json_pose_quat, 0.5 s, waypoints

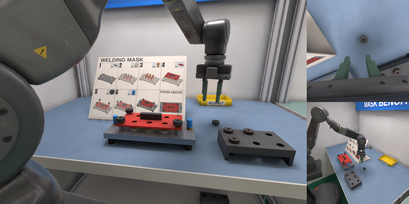R 588 -254 113, -1 1 -100, -24 -97 0, 35. Base. Camera -9 -212 265, 92 28 -28, 28 -96 -2
{"arm": {"position": [0.588, -0.254, 0.113], "rotation": [0.002, -0.993, 0.121, 0.005], "gripper": 0.035}, "base": [0.000, 0.000, 0.000]}

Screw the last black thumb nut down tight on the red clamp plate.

{"arm": {"position": [0.608, -0.282, 0.055], "rotation": [0.000, -0.999, 0.054, 0.002]}}
